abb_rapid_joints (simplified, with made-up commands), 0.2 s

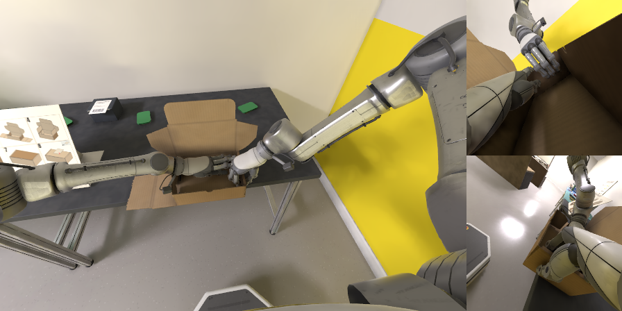R joints 93 56 -131 115 5 9 62, 489 -100 893, 0 5 -100, -2 100 5, 5, tips 17 38 134, 26 60 136, 7 60 134, -11 60 132. L joints 58 47 -80 106 115 -15 -53, 551 -10 852, 5 -47 -88, -7 88 -47, 49, tips 30 -105 101, 29 -163 93, 5 -177 94, -19 -154 107. Torso joints 754. Base. Camera 131 -11 1451, 66 -10 -74, -15 -99 0
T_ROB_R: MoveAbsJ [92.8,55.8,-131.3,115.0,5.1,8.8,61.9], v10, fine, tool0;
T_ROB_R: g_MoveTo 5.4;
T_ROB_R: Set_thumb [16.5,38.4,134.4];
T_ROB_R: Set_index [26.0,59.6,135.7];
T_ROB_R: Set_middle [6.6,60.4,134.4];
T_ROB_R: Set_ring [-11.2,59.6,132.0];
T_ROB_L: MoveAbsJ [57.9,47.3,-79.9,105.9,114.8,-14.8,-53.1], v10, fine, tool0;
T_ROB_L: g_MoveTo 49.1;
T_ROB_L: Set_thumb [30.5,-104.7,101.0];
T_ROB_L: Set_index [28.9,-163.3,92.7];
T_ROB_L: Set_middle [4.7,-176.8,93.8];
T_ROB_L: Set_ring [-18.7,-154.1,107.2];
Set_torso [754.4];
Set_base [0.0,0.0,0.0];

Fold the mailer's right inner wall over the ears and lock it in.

T_ROB_R: MoveAbsJ [92.9,55.8,-131.3,114.9,5.2,9.2,61.9], v10, fine, tool0;
T_ROB_R: g_MoveTo 0.0;
T_ROB_R: Set_thumb [12.1,52.0,129.8];
T_ROB_R: Set_index [23.6,51.4,132.9];
T_ROB_R: Set_middle [6.5,58.9,133.4];
T_ROB_R: Set_ring [-11.2,58.2,131.3];
T_ROB_L: MoveAbsJ [64.1,46.0,-88.6,105.0,111.8,-11.9,-46.7], v200, fine, tool0;
T_ROB_L: g_MoveTo 32.7;
T_ROB_L: Set_thumb [30.3,-104.0,101.7];
T_ROB_L: Set_index [30.8,-144.8,114.2];
T_ROB_L: Set_middle [5.5,-151.1,124.3];
T_ROB_L: Set_ring [-18.7,-155.8,105.6];
Set_torso [753.4];
Set_base [0.0,-0.1,0.0];
